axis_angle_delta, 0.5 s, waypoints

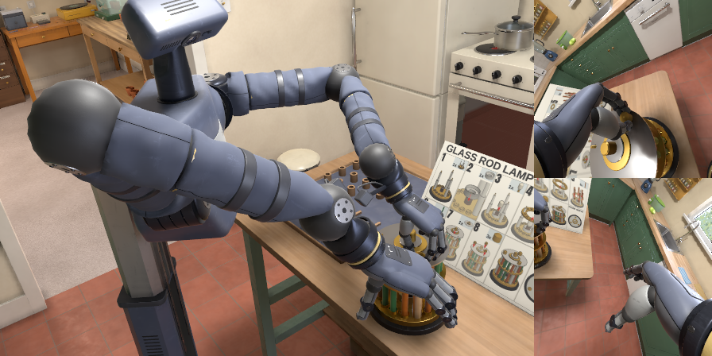R 414 -372 340, 0 0 -100, 100 0 0, 96, tips 15 -12 123, 21 106 124, 4 106 125, -13 107 122, -28 104 102. L 513 -86 204, 0 0 -100, -83 56 0, 13, tips 15 -30 124, 24 -58 125, 6 -59 125, -10 -43 56, -22 -42 51. Base. Camera 287 -917 892, -8 87 -49, 99 3 -11

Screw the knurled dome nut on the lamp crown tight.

right position: 0.0 0.0 0.0
left position: 0.0 0.2 0.0; rotation: 0.00 0.02 -1.00 19.9; gripper: 0.0; thumb: -0.1 -1.6 -0.5; index: -0.1 0.6 -0.2; middle: 0.0 0.9 -0.4; ring: 0.0 0.0 0.0; little: 0.1 0.1 0.1
